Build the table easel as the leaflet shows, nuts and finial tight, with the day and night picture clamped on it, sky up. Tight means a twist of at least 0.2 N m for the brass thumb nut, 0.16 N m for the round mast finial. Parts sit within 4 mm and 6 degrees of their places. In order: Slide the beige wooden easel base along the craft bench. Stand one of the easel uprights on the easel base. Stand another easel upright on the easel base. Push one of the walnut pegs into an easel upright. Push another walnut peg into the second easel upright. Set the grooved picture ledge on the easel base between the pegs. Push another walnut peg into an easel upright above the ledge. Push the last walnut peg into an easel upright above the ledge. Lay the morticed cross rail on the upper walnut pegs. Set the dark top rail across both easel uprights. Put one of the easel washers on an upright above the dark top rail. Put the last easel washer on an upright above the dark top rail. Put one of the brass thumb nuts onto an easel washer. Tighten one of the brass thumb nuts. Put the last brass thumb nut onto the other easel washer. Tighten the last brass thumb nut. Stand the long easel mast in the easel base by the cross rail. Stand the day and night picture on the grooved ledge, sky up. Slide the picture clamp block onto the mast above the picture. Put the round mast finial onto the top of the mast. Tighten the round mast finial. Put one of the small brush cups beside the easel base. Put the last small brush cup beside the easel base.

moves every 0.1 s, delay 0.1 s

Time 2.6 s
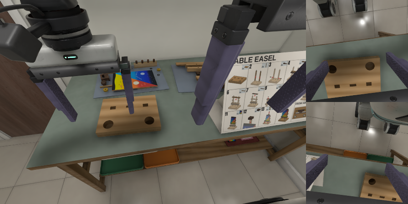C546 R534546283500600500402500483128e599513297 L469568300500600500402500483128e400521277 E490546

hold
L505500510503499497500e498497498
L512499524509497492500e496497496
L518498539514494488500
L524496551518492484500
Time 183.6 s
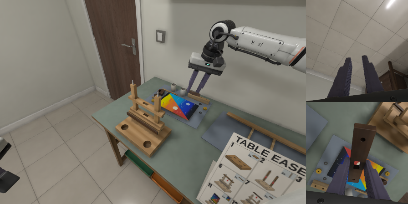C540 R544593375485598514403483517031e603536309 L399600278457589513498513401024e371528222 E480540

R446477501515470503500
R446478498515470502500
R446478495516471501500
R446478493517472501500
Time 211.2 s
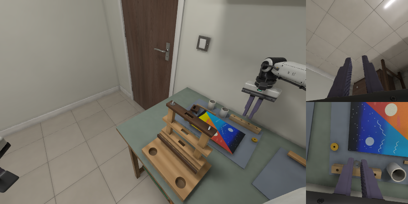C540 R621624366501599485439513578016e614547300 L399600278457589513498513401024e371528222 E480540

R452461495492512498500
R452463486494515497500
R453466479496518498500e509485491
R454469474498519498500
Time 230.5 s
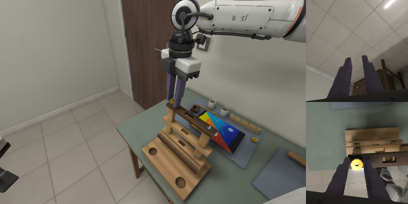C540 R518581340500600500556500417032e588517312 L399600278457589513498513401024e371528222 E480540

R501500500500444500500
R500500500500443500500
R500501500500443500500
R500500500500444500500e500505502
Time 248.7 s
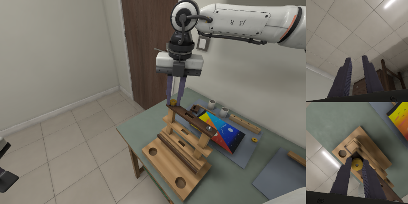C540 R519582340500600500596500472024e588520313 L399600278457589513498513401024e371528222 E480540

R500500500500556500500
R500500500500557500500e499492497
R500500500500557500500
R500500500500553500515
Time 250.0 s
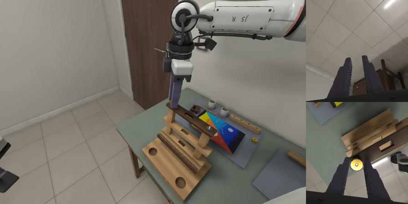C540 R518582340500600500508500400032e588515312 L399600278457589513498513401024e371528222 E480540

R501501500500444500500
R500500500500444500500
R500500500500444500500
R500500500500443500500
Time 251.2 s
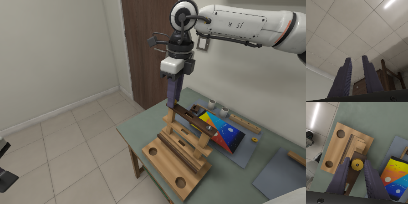C540 R519582340501600500548500588032e588523314 L399599278457589513498513401024e371528222 E480540

R500500500500443500500e501504501
R500500500500444500500
R500500500500444500500
R500501500500443500500e500504501
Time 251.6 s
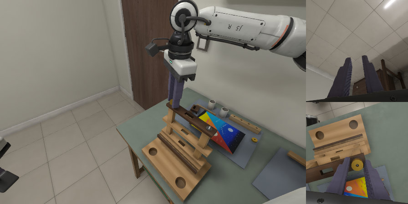C540 R518582340501600500464500593032e588526315 L399600278457589513498513401024e371528222 E480540

R500500500500443500500
R501500500500443500500
R501500500500444500500
R500500501500444500500e501502500
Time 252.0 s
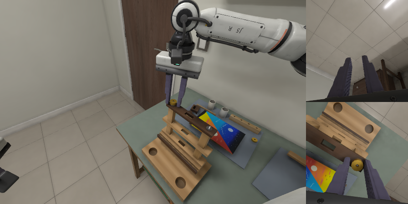C540 R519582340500600501406500533032e589528316 L399600278457589513498513401024e371528222 E480540

R499500500500443500500
R499500500500447500468
R500500500500467499500
hold
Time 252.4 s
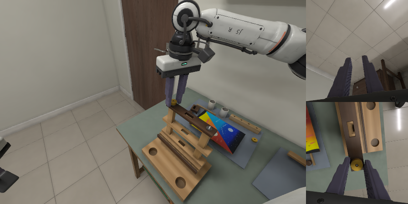C540 R519582340499600500410499456032e589530316 L399600278457589513498513401024e371528222 E480540

R500500500
hold
R501500500500500500500
hold
R500500500
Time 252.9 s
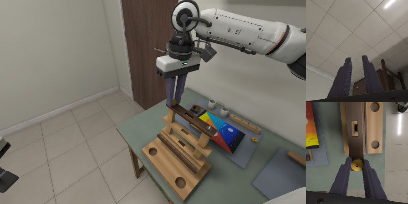C540 R519582340500600500412500453025e588530316 L399600278457589513498513401024e371528222 E480540

hold
R500500500500504500500
R500500500500524500500
R500500500500546500500
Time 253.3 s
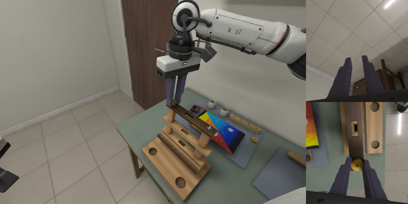C540 R519582340500600500411500455025e588530316 L399600278457589513498513401024e371528222 E480540

R500500500500556500500e501493498
R500500500500557500500
R500500500500557500500
R500500500500557500500
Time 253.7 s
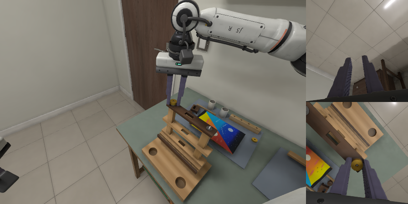C540 R519582340500600501405500530025e589528316 L399600278457589513498513401024e371528222 E480540

R500500500500557500500e499494499
R500500499500558500500
R500500499500558500500
R500500500500557500500
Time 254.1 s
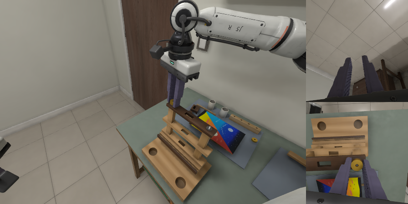C540 R519582340500600501462500592025e588526315 L399600278457589513498513401024e371528222 E480540

R500500500499557500500e500493498
R500500500499557500500
R500500500500557500500
R499500500500558500500
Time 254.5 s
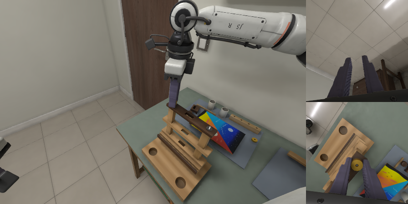C540 R519582340501600500546500589025e588524315 L399600278457589513498513401024e371528222 E480540

R499500500500558500500e500493498
R500500500500557500500
R500500500500557500500
R500500500500558500500
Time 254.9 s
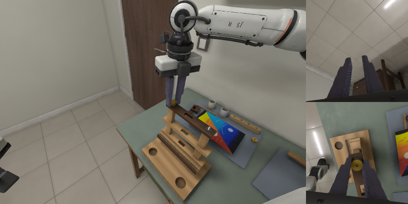C540 R518582340500600499597500522025e588521314 L399600278457589513498513401024e371528222 E480540

R500500500500558500500e501492496
R501500500500553500500
R500500500500533500500
R500500500500512500500
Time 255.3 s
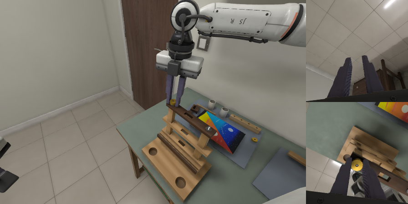C540 R518582340499600499581500442024e588518313 L399599278457589513498513401024e371528222 E480540

hold
hold
R500500500500523500500
R500500500500540500500
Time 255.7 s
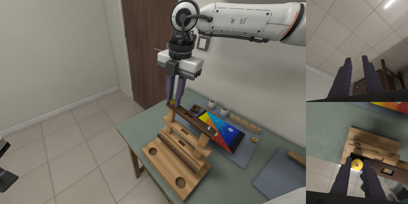C540 R518582340499600499575500434024e588518313 L399599278457589513498513401024e371528222 E480540

R500500500500529500500
R500500500500511500500
hold
hold
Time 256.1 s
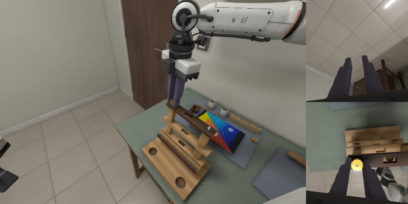C540 R518582340499600500544500410025e589517312 L399599278457589513498513401024e371528222 E480540

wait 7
R500500500500500500515
R500500500500500500514
hold
hold
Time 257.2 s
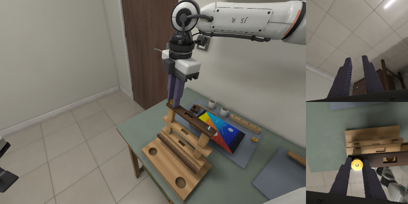C540 R518582340499600500544500410027e588517312 L399599278457589513498513401024e371528222 E480540

hold
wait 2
R500500500500488500500
R500500500500467500500
R500500500500454500500
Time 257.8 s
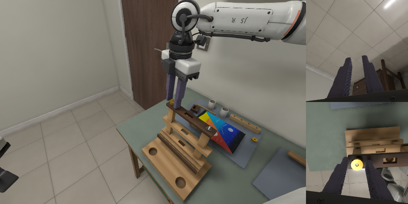C540 R518582340499600500550500414039e588518312 L399599278457589513498513401024e371528222 E480540

R500500500500450500500
R500500500500460500500
R500500500501481501500
hold
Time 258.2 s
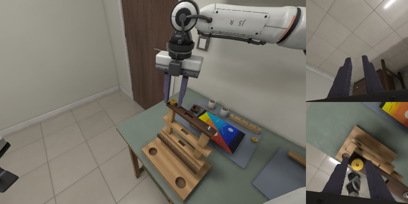C540 R518582340499600499593500464039e588520313 L399599278457589513498513401024e371528222 E480540

R501500500500500500500
hold
hold
R500500500500500500461
